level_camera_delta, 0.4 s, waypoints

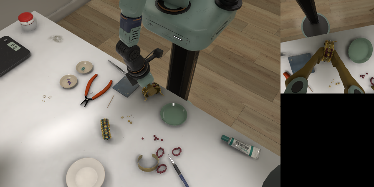R 37 728 576, 30 94 15, 44 0 -90, 15. Camera 1525, 0 80 60, 100 -1 0

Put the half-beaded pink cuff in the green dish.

R500495501500500500485
